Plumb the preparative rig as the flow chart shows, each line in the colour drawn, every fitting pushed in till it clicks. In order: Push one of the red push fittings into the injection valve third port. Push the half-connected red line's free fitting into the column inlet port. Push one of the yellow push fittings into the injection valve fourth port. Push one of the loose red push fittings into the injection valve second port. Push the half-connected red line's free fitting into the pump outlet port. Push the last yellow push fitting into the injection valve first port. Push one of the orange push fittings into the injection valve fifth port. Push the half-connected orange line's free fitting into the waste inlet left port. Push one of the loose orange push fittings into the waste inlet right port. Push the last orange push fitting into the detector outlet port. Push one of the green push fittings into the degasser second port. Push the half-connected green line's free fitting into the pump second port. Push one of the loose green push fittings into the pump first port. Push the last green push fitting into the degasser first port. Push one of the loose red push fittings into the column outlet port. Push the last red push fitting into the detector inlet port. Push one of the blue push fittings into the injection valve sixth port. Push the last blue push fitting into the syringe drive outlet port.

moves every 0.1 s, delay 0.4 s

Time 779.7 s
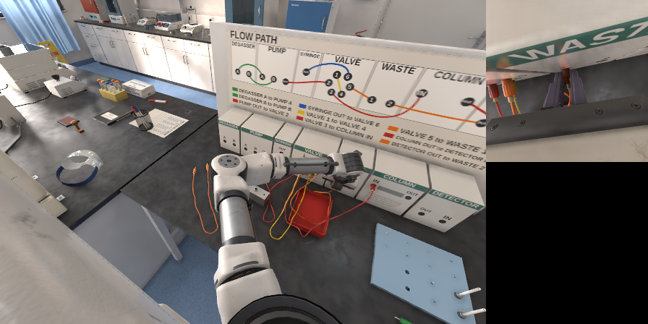C544 R592653379524587542587500451011e491592334 E530544

hold
R500499500500500500515
hold
hold
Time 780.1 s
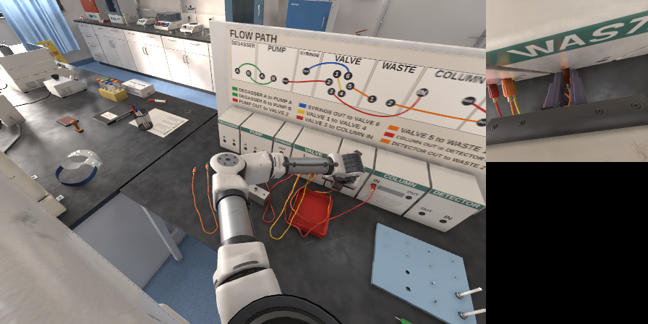C544 R592653378525587543587500451011e490590334 E530544

hold
R500500500
hold
R500499499
R497492495
R494482490
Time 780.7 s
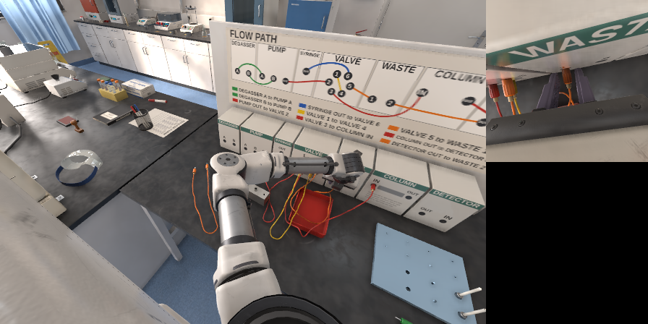C544 R592652378525587543587500451026e490590334 E530544

R489473483500499500500
R483470478500497500500
R468477484500495500500e470485492
R454485495500493500500e463487488
R446493507500492500500e458492484
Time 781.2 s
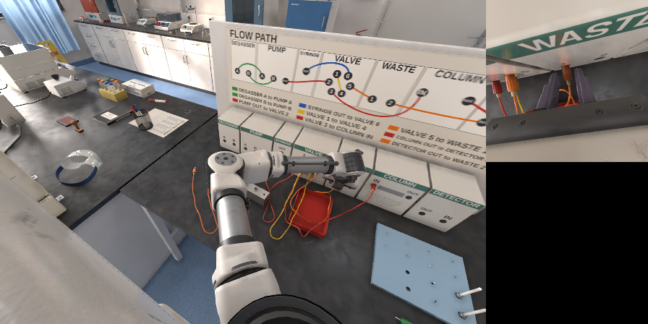C544 R590648375525587543587500451026e486588333 E530544

R444498513499492500500e458499481
R444499517499492500500e459498479
R445500517500492501500e463498479
R445500517500492501500e466500478
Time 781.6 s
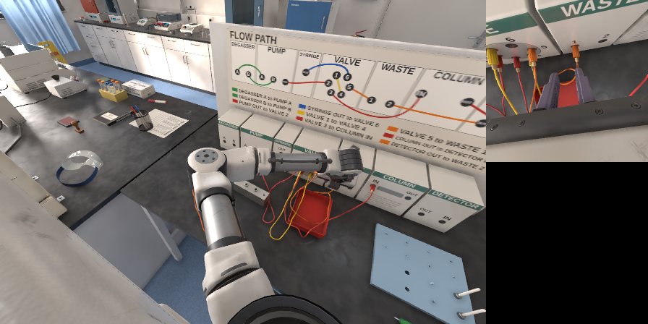C544 R576639371521586546591500458026e472583329 E530544

R446500517500492500500e468499477
R445500518500492500500e471498477
R445500518500492500500e472498476
R445499518500492500500e474498476
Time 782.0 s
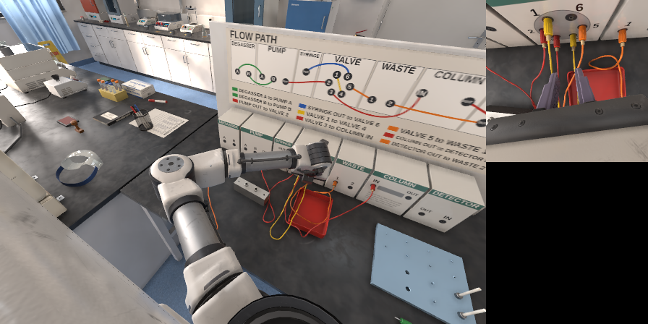C544 R553638377516587548595500468026e457582320 E530544

R445499517500492500500e476499476
R445501516500492501500e480501478
R445500517500492500500e482499479
R445501517500492500500e484500480
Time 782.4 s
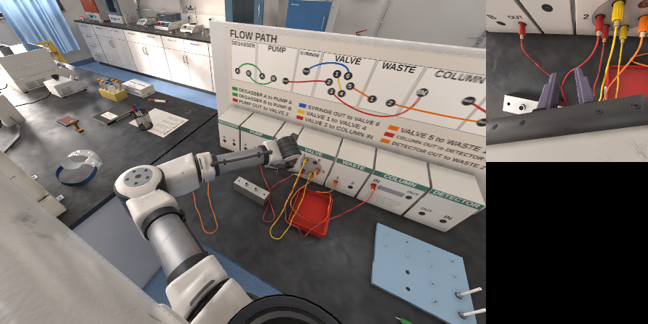C544 R531639384511587549598499479026e445582309 E530544

R445501518500492500500e486500482
R446500518500492500500e489499485
R446502516500492501500e491501487
R446501517500492501500e492501488
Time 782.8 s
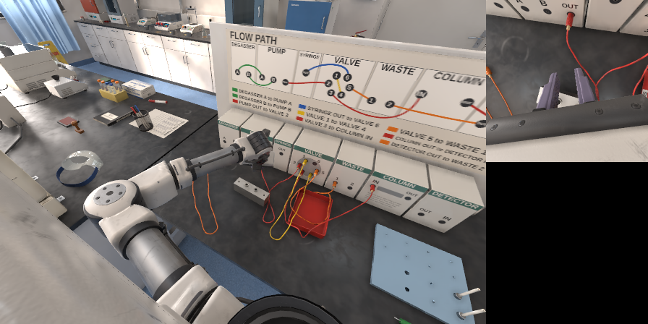C544 R508639391505587550600499490026e437583301 E530544

R447504517500492500500e494503491
R449510517500492500500e496507493
R453515515500493500500e498509496
R461521511500494500500e499510497
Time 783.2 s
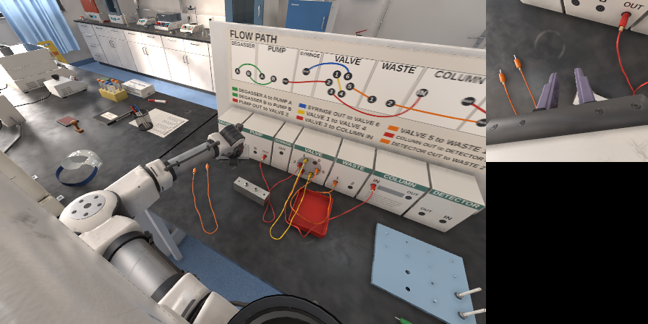C544 R486639398499587550600500501026e433583295 E530544

R471526508501494500500e500514498
R481524506501495501500e501512499
R487521503500497501500
R494512501500498500500
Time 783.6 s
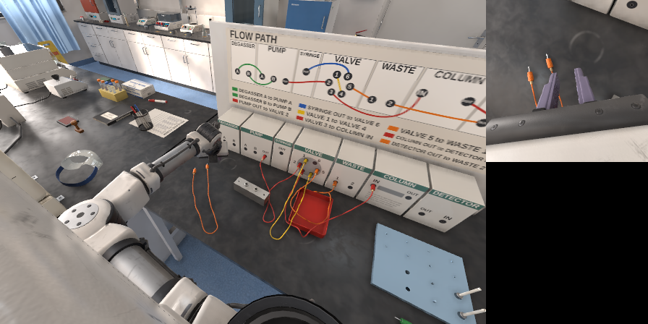C544 R466644404495587549599500512026e432586293 E530544

hold
hold
hold
hold
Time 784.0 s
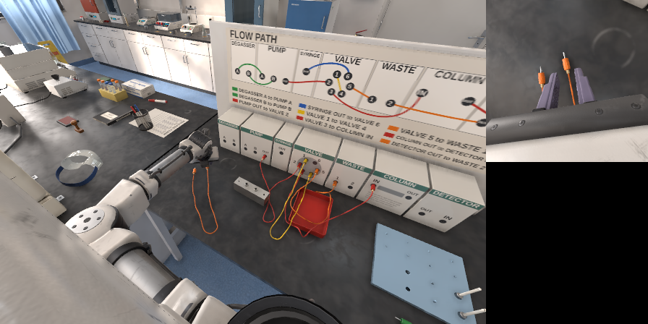C544 R458653406491587549598500517026e433590293 E530544

R500508504500502500500
R500517508500504500500
R500522510500504500500
R499520511
R499516509500501501500
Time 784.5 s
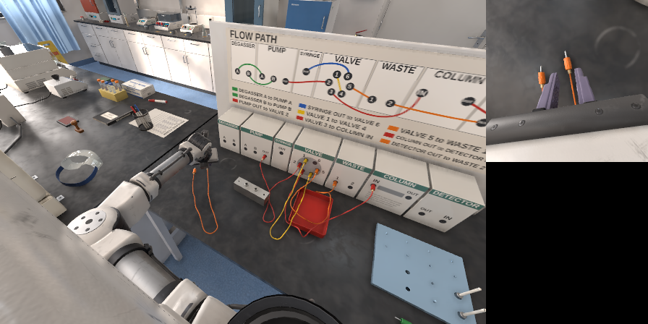C544 R458653406491587549598500518026e433591293 E530544

R499512506
Re502500503
hold
R500499500
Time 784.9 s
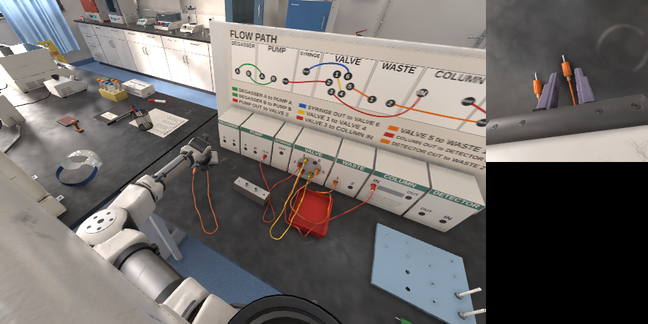C544 R458662410493587549599500514026e436596296 E530544

R500500500
R500500500500500500474
hold
R500500500
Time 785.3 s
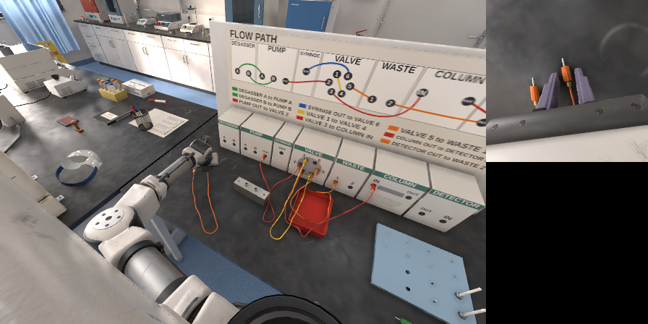C544 R458664411493587549599500513026e436596297 E530544

hold
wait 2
R500499500
R500493500
R500485500
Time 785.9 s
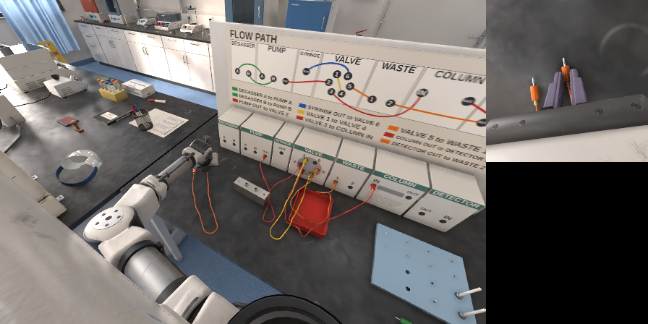C544 R458664411493587549599500513011e436596297 E530544

R500478500
R500475500e497484500
R500475500
R500478500
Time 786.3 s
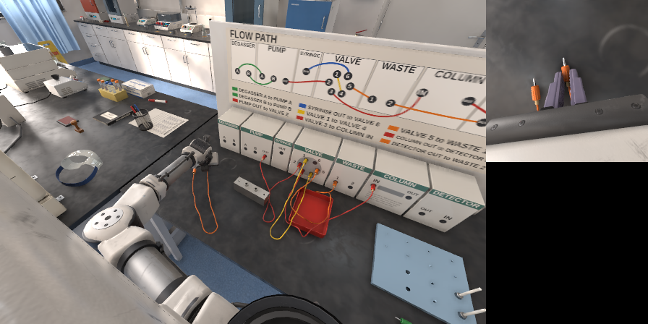C544 R458661411493587550599500513011e436594297 E530544

R500487500
hold
hold
hold
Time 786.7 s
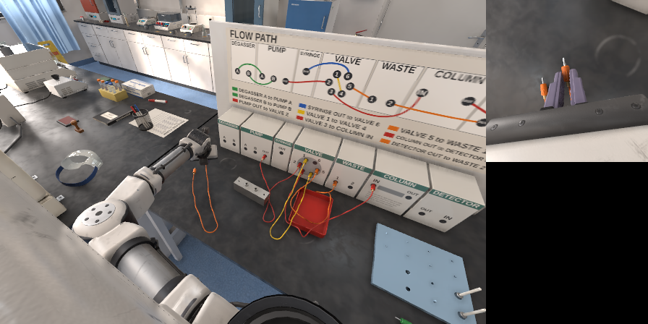C544 R458651411493587550599500513011e435589297 E530544

hold
R502487498501503500500
R504472496503507500500
R506456494505510500500e489483485
R507449493505512500500e489480484
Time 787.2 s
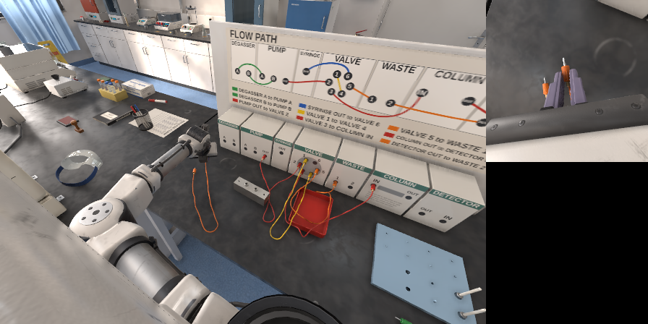C544 R458650411493587549599500513011e435588297 E530544

R507443493505514500500e489477483
R507442493506514499500e491480484
R507441493506514499500e492481484
R507440492506514499500e494483487
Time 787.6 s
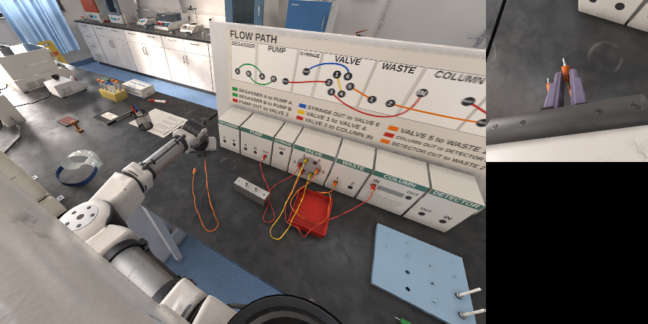C544 R460635409499584555600500501011e431583291 E530544

R508440492506514498500e495485488
R507441492506514498500
R508440492506515498500
R508440492505514498500e500489497
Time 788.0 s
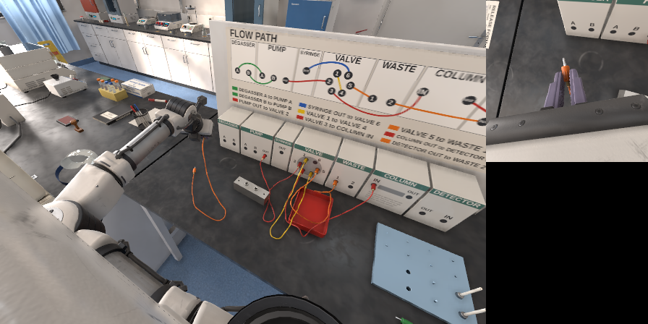C544 R463610406511579561598500481011e428574285 E530544

R508441492505514497500e502486501
R508441492505514497500e503486502
R508441492506514497500e504489505
R509441492506514497500e506488508
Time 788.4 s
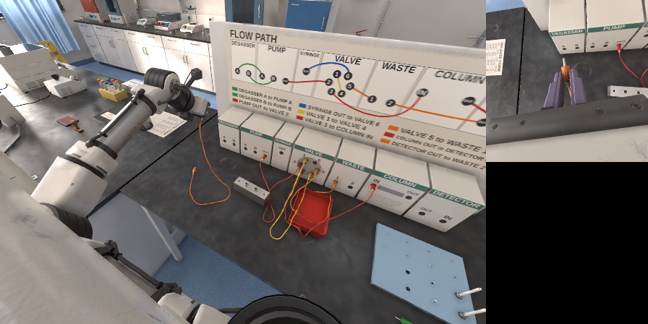C544 R466585403526573563592500462011e427570283 E530544

R509441492505514496500e509485512
R508440492504515496500e512482514
R508440492504515496500e515479518
R508440492505514495500e516477517
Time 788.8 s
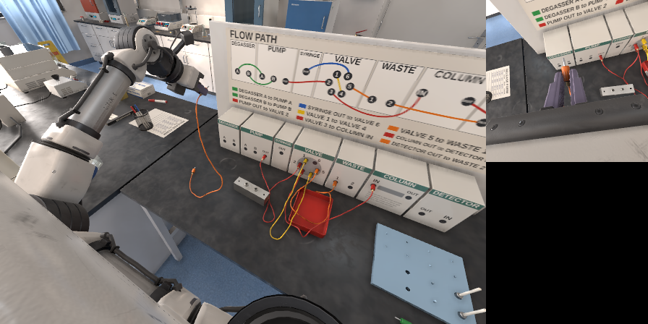C544 R469561399541567562583501444011e429564285 E530544

R509441491505514495500e519475518
R510442490504514495500e523472518
R517444484504514495500e522473516
R523450479503513495500e519477510
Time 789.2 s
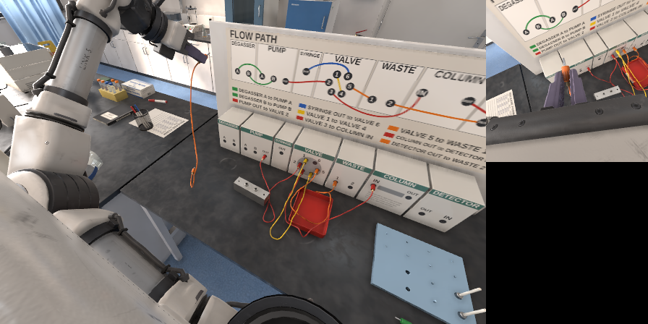C544 R472540396555561556571500430011e433558290 E530544

R524464477503511496500e510487504
R522479478502509497500e502497501
R520487480502508497500e497502499
R519489480501508497500e498503499
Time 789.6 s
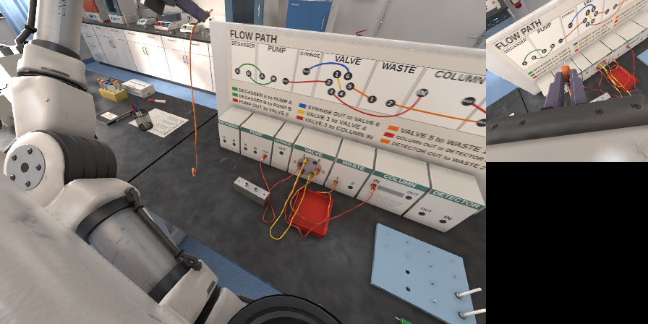C544 R479514389571553546554500416011e443545297 E530544

R520490479501508497500e498504499
R522492479501507497500e497506499
R522492478501507497500e496506499
R522492477501508496500e496506499
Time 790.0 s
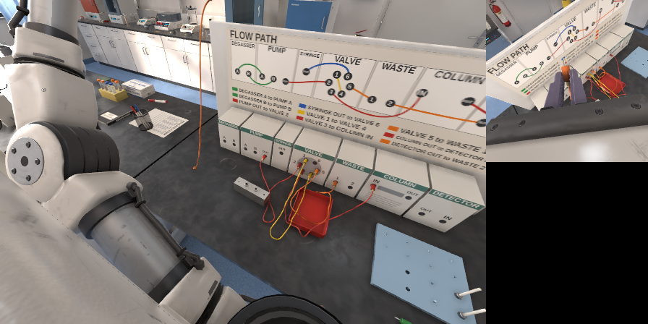C544 R488507381579549538543500410011e443545297 E530544

R526490474501510496500
R531489469501511495500
R538487463501513495500e501508506
R541486458501514494500e502507507
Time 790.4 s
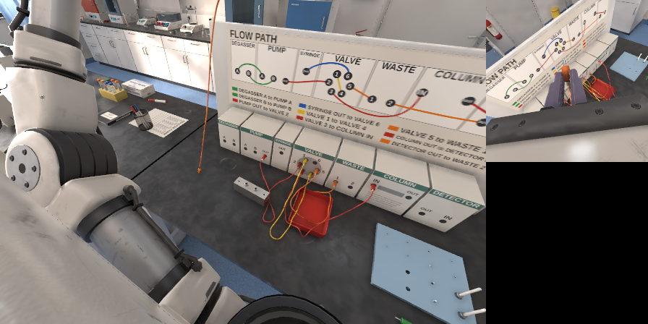C544 R497503372584544531534500406011e441547297 E530544

R543484456501515494500e507510513
R544484456500515493500e512512520
R544483457500516493500e515509521
R543484457500516493500e520509525
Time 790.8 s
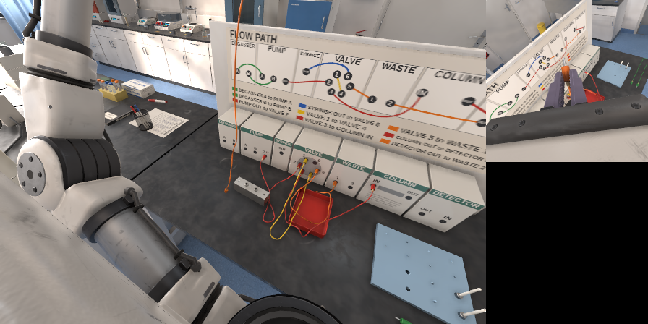C544 R511498357591538516518500402011e442550298 E530544

R543484458500515493500e524509527
R543485458499514494500
R543486458499514494500e530503526
R543485457498515493500e535505528
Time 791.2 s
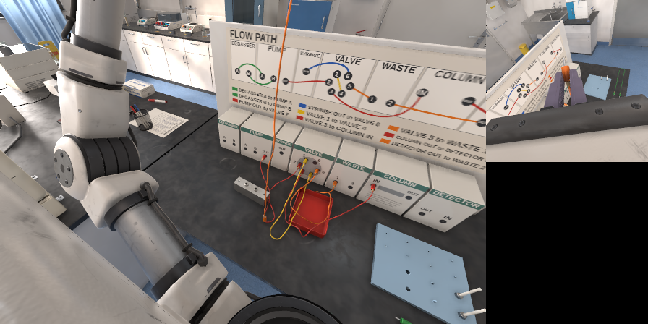C544 R529491340596529496496500400011e447553307 E530544

R543486457498515493500e535503525
R543486457498515494500
R542485457498514494500e543500522
R541485458497514494500
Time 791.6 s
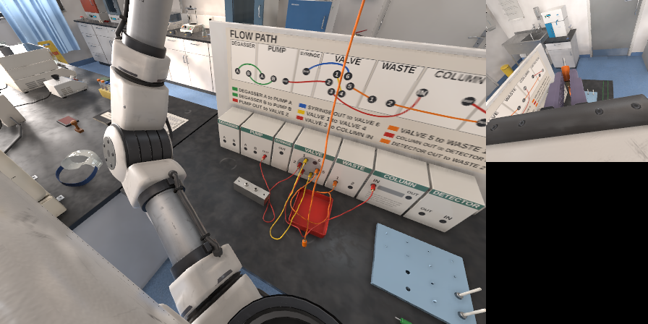C544 R547485322595521477476500403011e459556318 E530544

R541485459497514494500
R540485461497514495500
R531488468498511496500e534494508
R522491477498508496500e523494504
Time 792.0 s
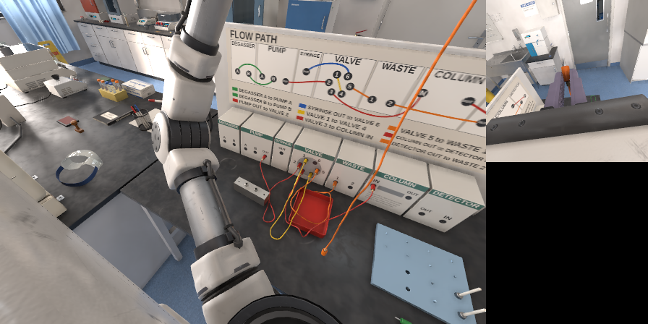C544 R564479305590512457457500410011e476555327 E530544

R517493482498506497500e525500505
R516494483498505498500e531503506
R516495485499505498500e527501504
R514495486499505498500e519499502
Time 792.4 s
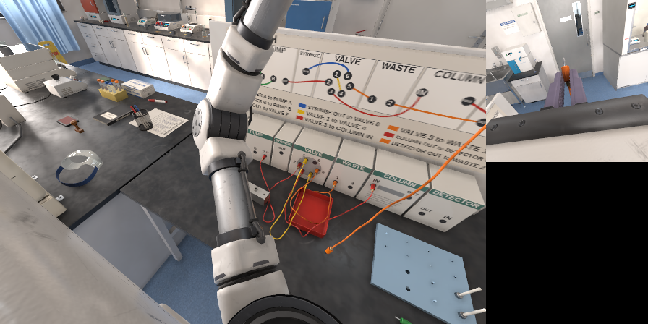C544 R578474292582505443443500418011e490552330 E530544

R512495486499505498500
R512495487498504499500
R509497492
R504499497
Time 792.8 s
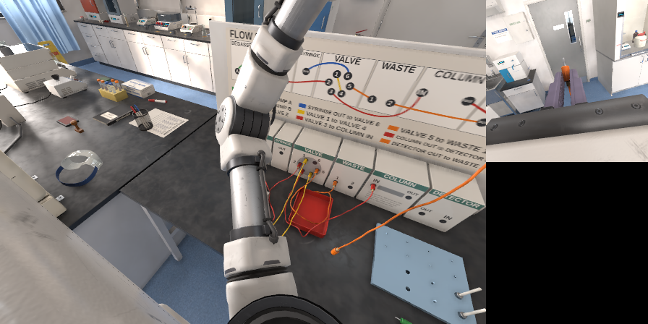C544 R584472285577502437437500423011e501552332 E530544

R500500500500500499500
hold
hold
hold
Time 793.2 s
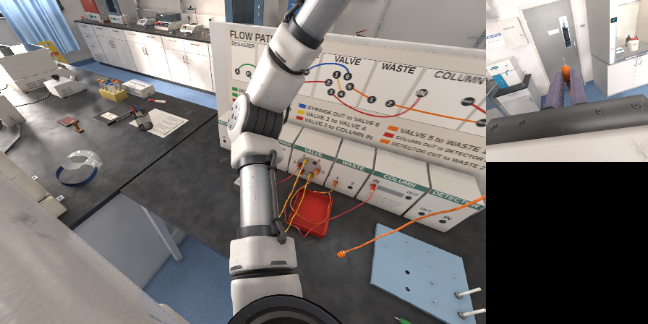C544 R588471282575500434434500425011e505552332 E530544

hold
R499513500501497502500
R500527500503493504500
R499536500504491504500e472513501
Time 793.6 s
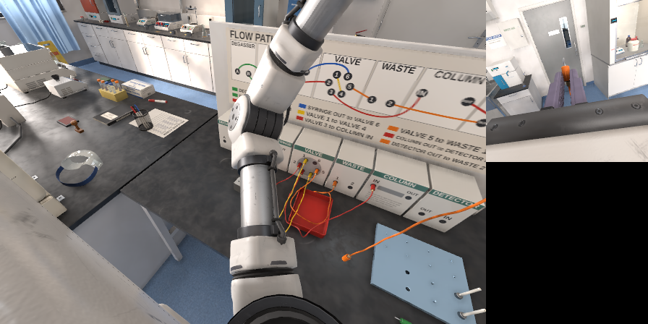C544 R588471282575500434434500425011e505552332 E530544

R499536500504491504500e469511499
R499529500503493504500
R500520500502495503500
R500513500501497502500
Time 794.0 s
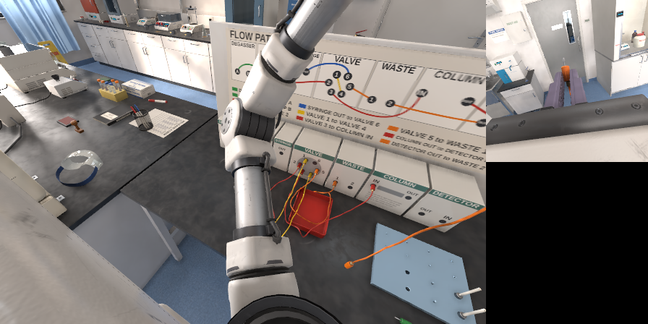C544 R588480281580504440440500420011e499556333 E530544

R500510500501497502500
R500508500
R500507500501498501500
R500507501500498501500
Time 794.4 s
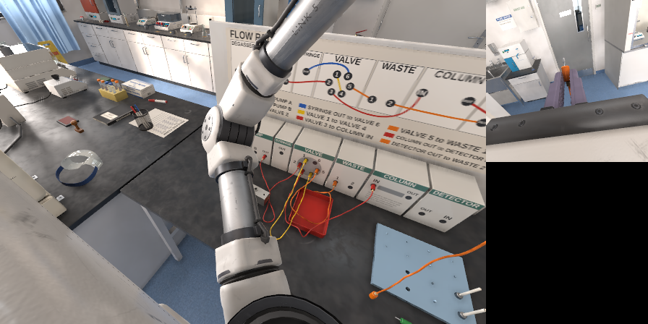C544 R587489281584509447447500415011e491558332 E530544

R500507501500498501500
R500507500501498501500
R500507500501498501500
R500507500501498501500
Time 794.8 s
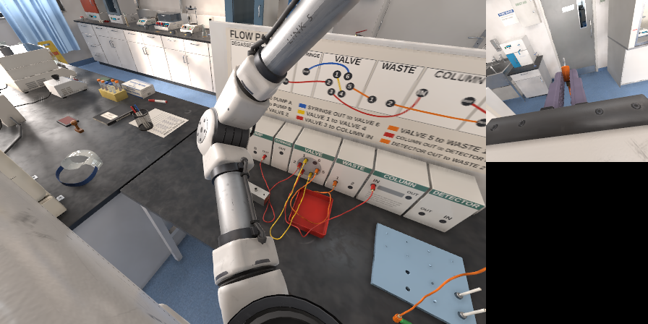C544 R587492282586511450449500414011e489559332 E530544

R500508500500498501500
R500510500500498501500
R500513501501497502500e488501497
R501521504502494503500e481502495
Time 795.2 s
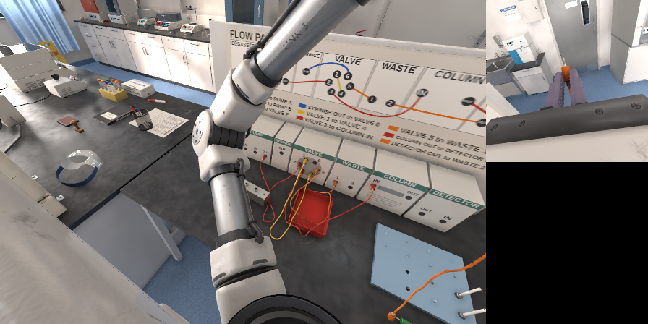C544 R587495282587513452452500412011e487560331 E530544

R502530510502491505500e476504493
R503539522503488507500e473508492
R505543533503486508500e472506490
R506545540503485509500e472504489
